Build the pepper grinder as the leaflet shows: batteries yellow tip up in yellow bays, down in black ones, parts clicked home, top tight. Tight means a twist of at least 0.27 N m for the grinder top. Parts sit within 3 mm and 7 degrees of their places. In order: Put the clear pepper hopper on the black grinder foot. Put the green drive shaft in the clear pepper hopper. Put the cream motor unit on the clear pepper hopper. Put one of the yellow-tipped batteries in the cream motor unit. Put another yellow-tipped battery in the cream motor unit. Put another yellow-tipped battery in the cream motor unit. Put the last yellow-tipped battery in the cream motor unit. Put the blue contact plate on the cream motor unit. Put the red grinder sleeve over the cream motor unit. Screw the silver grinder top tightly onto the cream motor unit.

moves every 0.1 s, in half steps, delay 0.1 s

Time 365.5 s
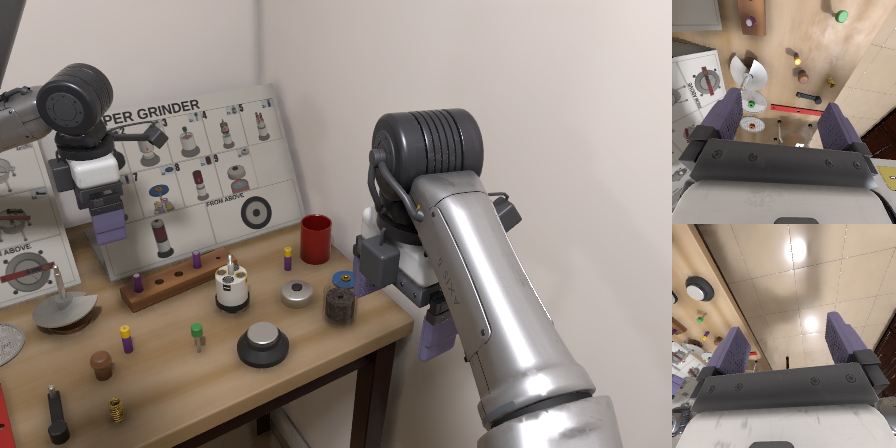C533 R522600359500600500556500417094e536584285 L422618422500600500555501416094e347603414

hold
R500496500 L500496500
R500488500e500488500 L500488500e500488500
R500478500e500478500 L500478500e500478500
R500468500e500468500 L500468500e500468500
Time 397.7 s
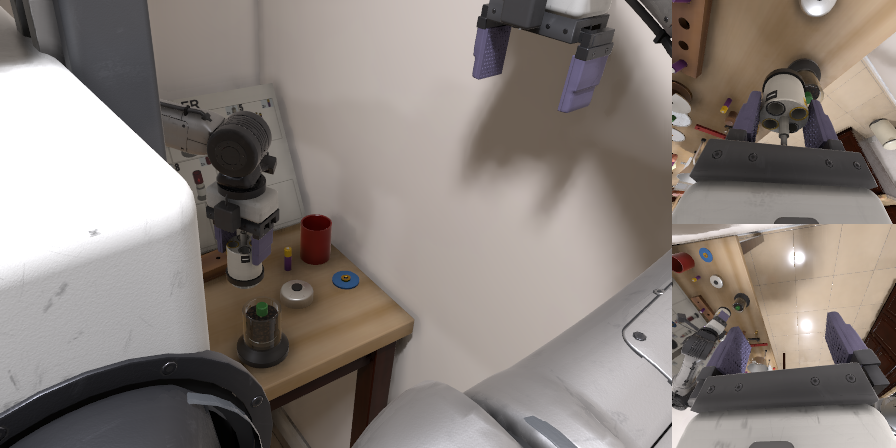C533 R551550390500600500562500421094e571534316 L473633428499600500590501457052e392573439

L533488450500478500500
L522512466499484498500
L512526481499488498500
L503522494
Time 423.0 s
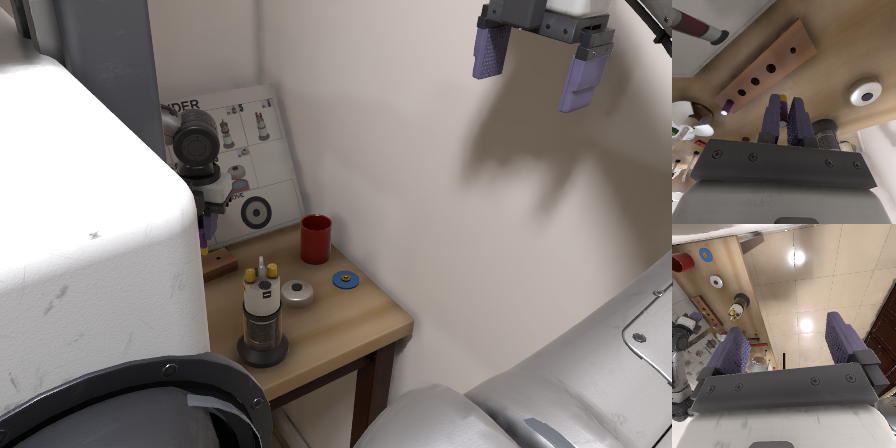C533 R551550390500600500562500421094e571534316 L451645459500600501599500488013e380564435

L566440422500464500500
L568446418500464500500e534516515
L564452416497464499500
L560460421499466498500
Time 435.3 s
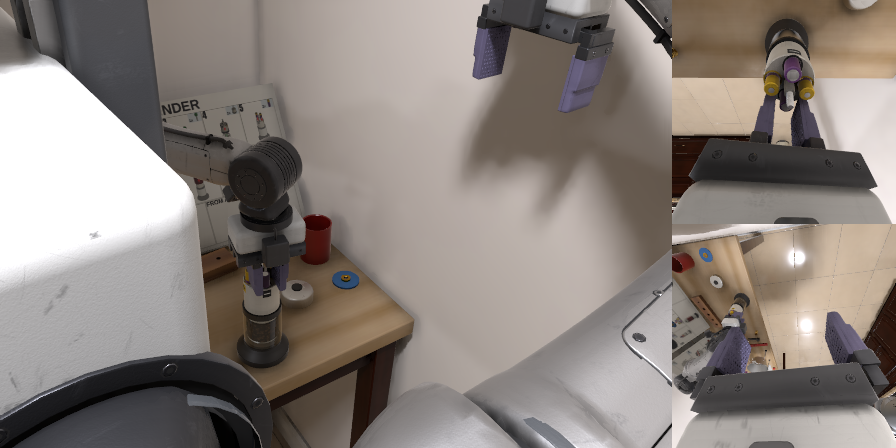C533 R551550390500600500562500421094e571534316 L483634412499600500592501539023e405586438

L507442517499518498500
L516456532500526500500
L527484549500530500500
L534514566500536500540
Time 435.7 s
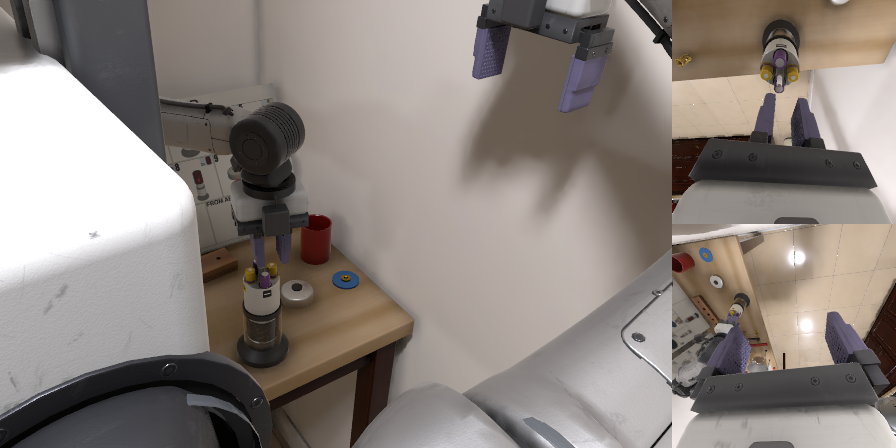C533 R551550390500600500562500421094e571534316 L485623416500600500597500526023e407581441

L539542579500544500540e525502504
L544560583502548499540
L543572581502550499540
L540576576500552500540
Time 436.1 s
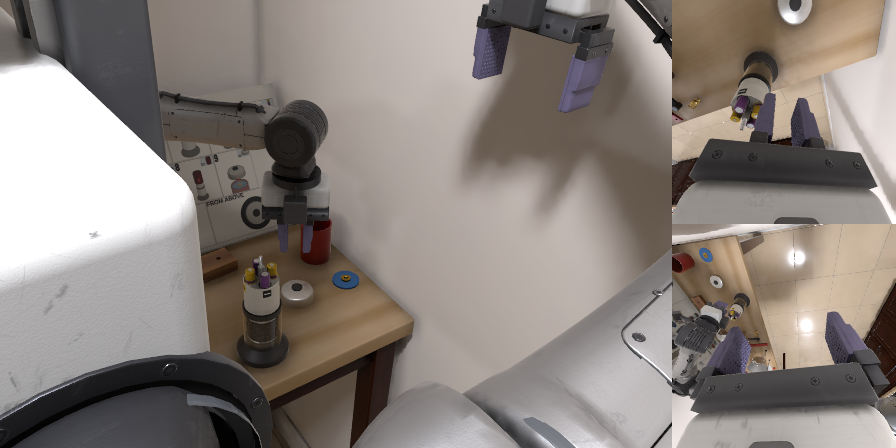C533 R551550390501600500562500421094e571534316 L493631431500600500600500498026e411582441

L540580576502552499500
L541580578502552499500
L542580575502552499500
L539578567502550499500
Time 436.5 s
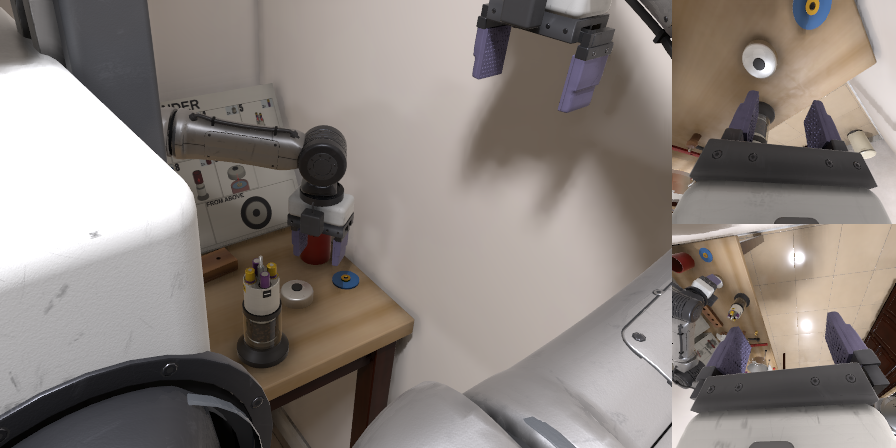C533 R551550390501600500562500421094e571534316 L502647447500600499592500460062e421587440

L534574559502544499500
L525566546502536499500
L516552532503526501500
L508534518503516501500
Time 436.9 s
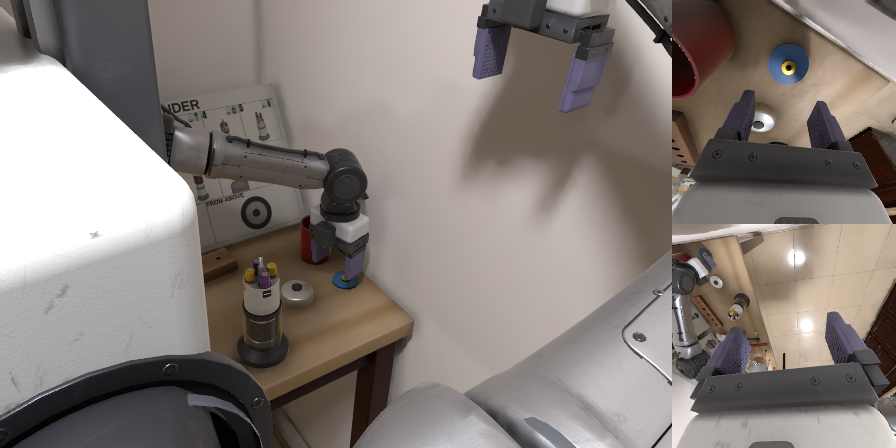C533 R551550390501600500562500421094e571534316 L509663460500600499574500433066e434593437

L504516507502508499500
hold
hold
hold
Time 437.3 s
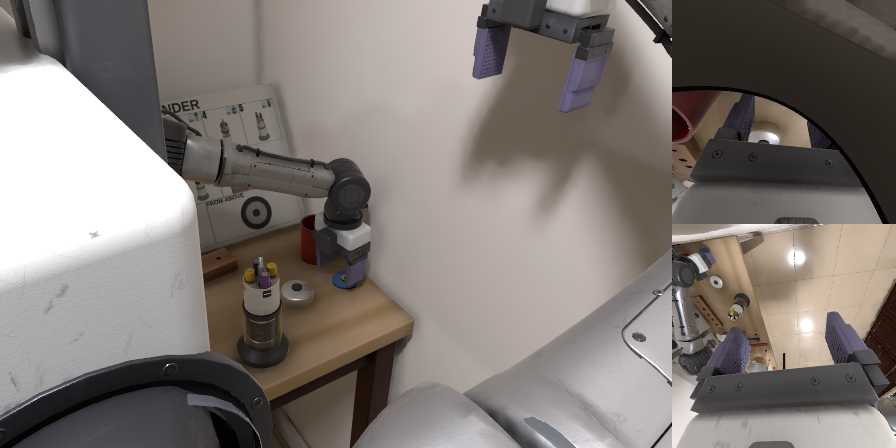C533 R551550390500600500562500421094e571534316 L510667462500600500568500427066e438594435

hold
hold
L503506501
L506514499
L506522499
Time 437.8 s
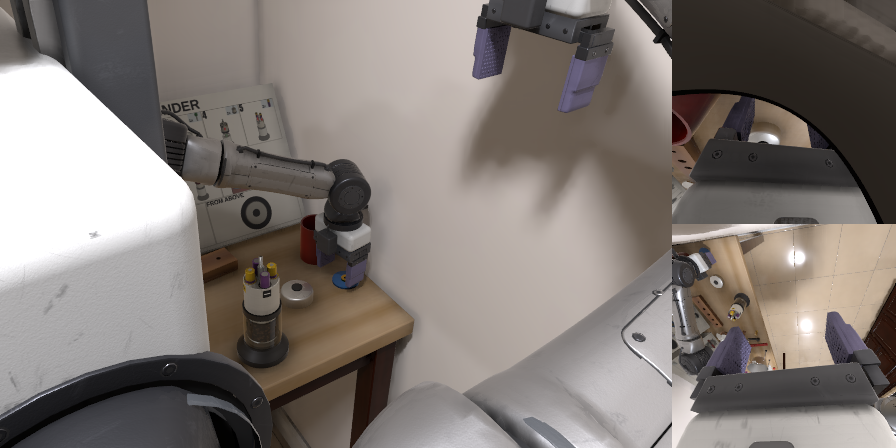C533 R551550390500600500562500421094e571534316 L511669462500600500568500427066e439595435

L503528501
L501524502
L500516500
hold
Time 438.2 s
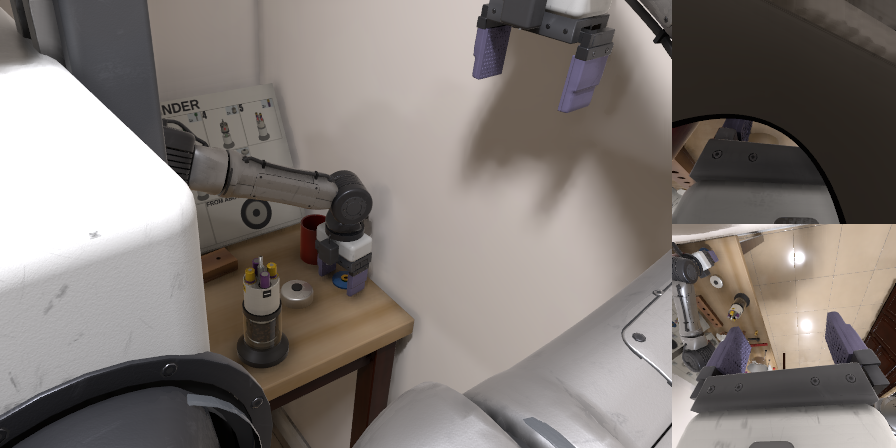C533 R551550390500600500562500421094e571534316 L511674462500600500568500427066e441597433

L498502501
hold
hold
L500500500500500500460
L500500500500500500460
L500500500500500500460
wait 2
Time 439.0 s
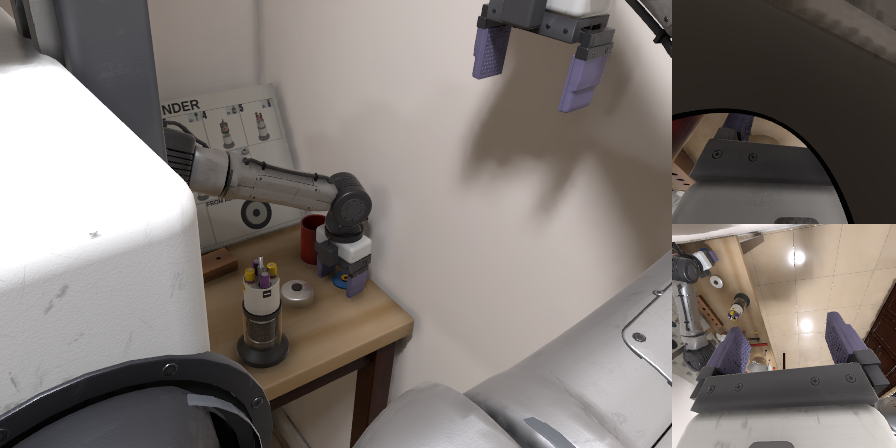C533 R551550390500600500562500421094e571534316 L511674462500600500568500427066e441597433

L500500500500500500460
L500500500500500500460
L500500500500500500490
L500500500500500500490
L500500500500500500490
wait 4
L497476495e488484512
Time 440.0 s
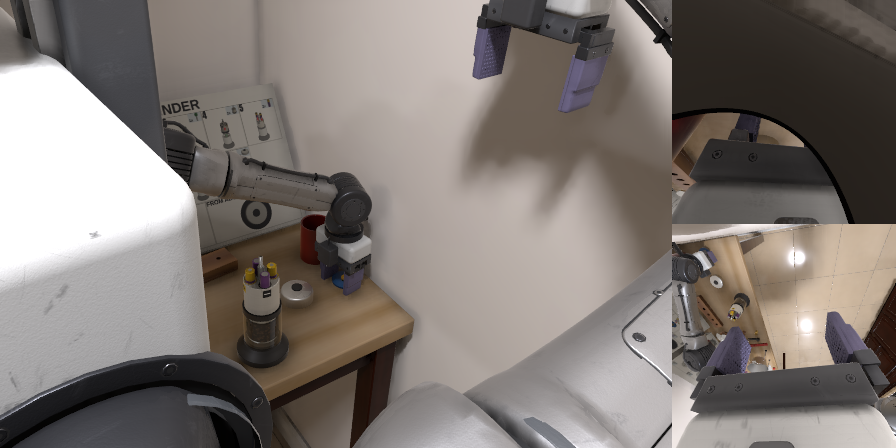C533 R551550390500600500562500421094e571534316 L511674462500600500568500427050e441597433

L493448488
L481428476
L470420460
L460414447
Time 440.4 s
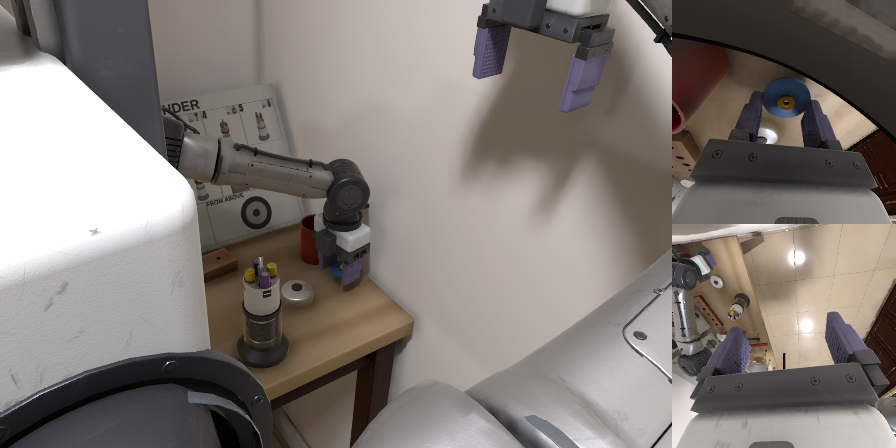C533 R551550390500600500562500421094e571534316 L509664460500600501568501427050e435593437

L456410440
L452412433
L448416431
L446422427e441458509
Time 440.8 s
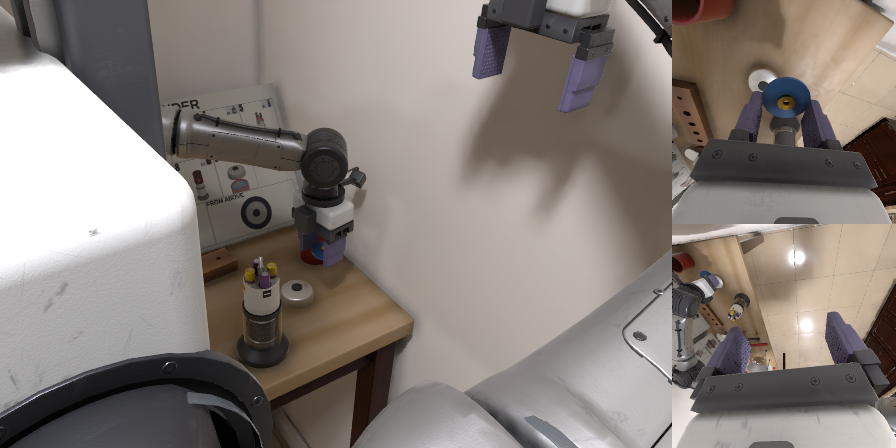C533 R551550390500600500562500421094e571534316 L500645447500600501568501427050e419585441

L447428425e446460506
L446432420e451462503
L445438418e453468500
L449452425
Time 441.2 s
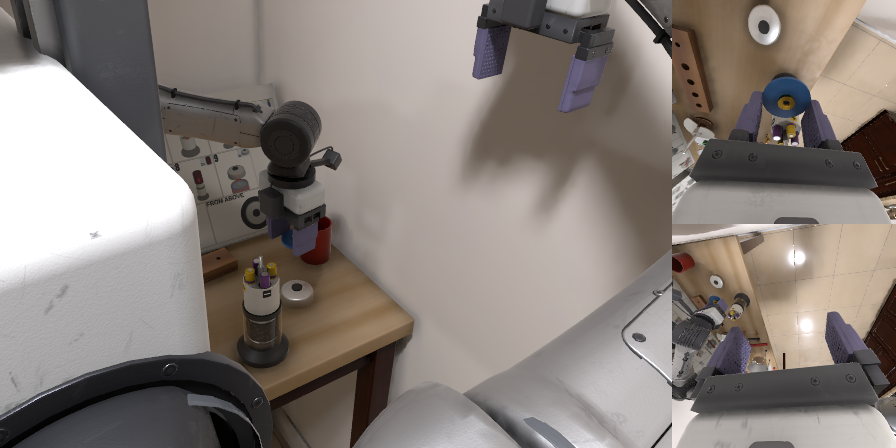C533 R551550390500600500562500421094e571534316 L488629431500600501568501427050e407576442

L454468434
L469494451
L482514469
L491516484
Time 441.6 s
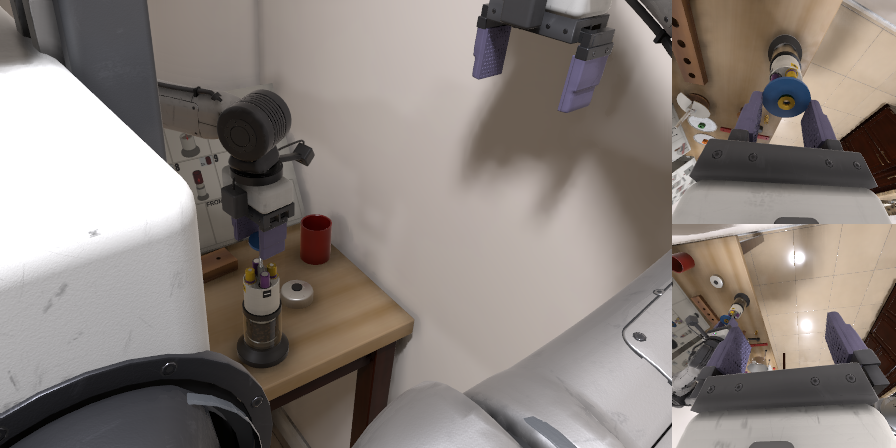C533 R551550390500600500562500421094e571534316 L478622418500600501568501427050e400573442

hold
hold
hold
hold
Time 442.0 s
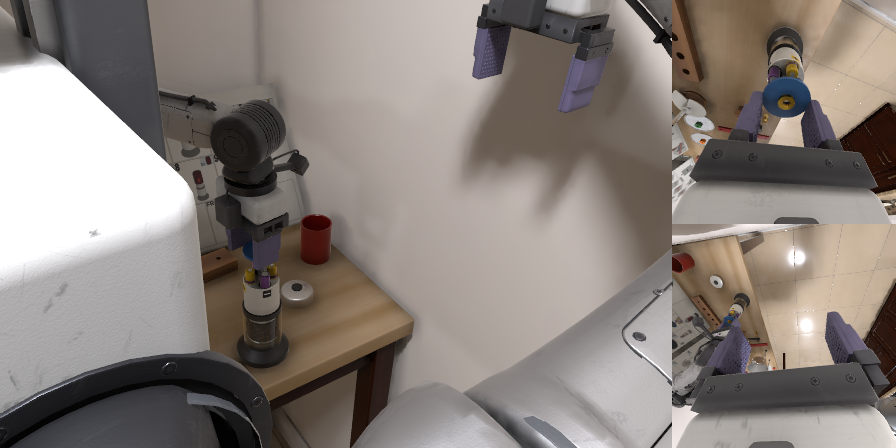C533 R551550390500600500562500421094e571534316 L477624416500600500568500427050e399573441

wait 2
L500514500
L498524501
L498518501
L500506500
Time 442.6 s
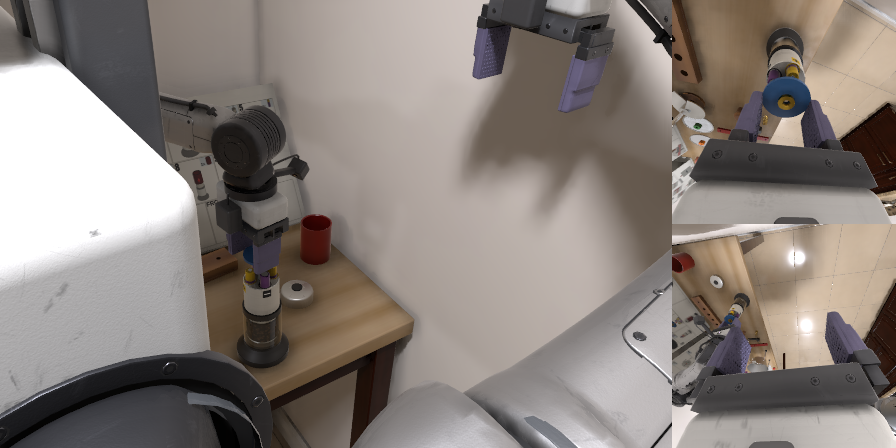C533 R551550390500600500562500421094e571534316 L477628416500600500568500427050e399575441

hold
hold
hold
L500508500
L500516500
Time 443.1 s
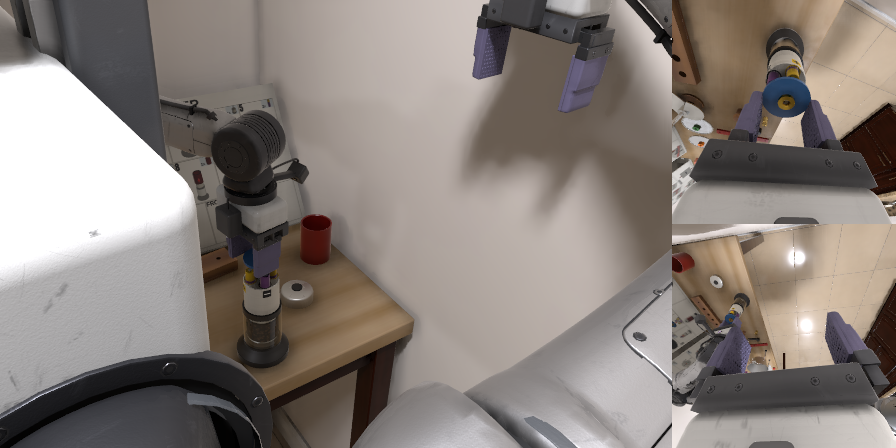C533 R551550390500600500562500421094e571534316 L477628416500600500568500427050e399575441

L500516500
L500512500
L500510500
L499508498
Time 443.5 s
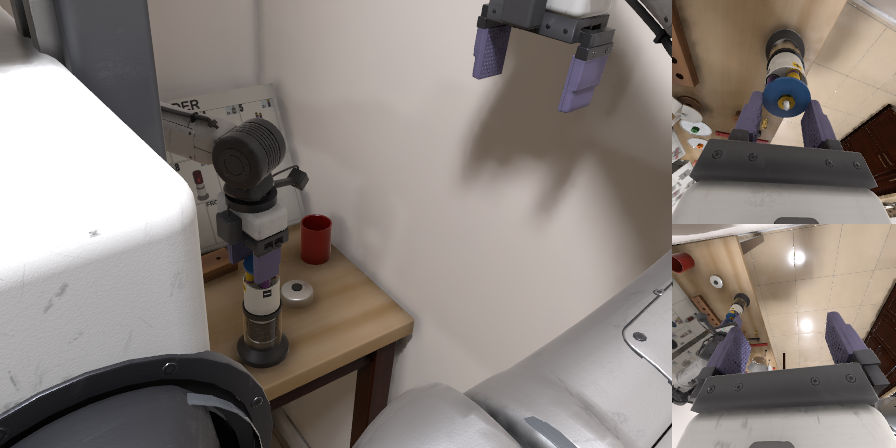C533 R551550390500600500562500421094e571534316 L477631416500600500568500427050e399576440

hold
L500502500
L500494500
L500488500
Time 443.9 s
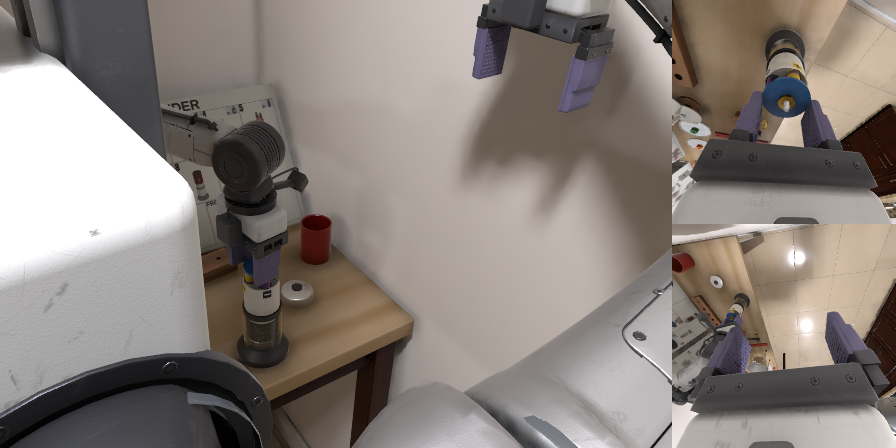C533 R551550390500600500562500421094e571534316 L477631415500600500568500427050e399576440

L500486500
hold
hold
hold
hold
